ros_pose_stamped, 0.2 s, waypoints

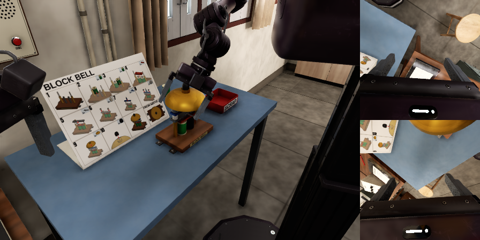R 356 6 1032, 38 38 -84, -85 -22 -48, 110. L 451 441 1157, 0 0 -100, 0 100 0, 110. Base. Camera 180 572 1382, 25 -79 -56, -96 -29 0
right_pose: {position: {x: 0.3564, y: 0.0061, z: 1.0324}, orientation: {x: -0.779, y: 0.561, z: -0.045, w: 0.276}}
right_gripper: {position: 0.1100}
left_pose: {position: {x: 0.4506, y: 0.4415, z: 1.1572}, orientation: {x: 0.000, y: -1.000, z: 0.001, w: 0.001}}
left_gripper: {position: 0.1100}
base: {forward: 0.0000, left: 0.0000, turn_left: 0.000}

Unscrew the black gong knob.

right_pose: {position: {x: 0.3623, y: -0.0130, z: 1.0424}, orientation: {x: -0.783, y: 0.586, z: 0.011, w: 0.208}}
left_pose: {position: {x: 0.4500, y: 0.4412, z: 1.1574}, orientation: {x: 0.000, y: -1.000, z: 0.000, w: 0.001}}
base: {forward: 0.0000, left: 0.0002, turn_left: 0.000}
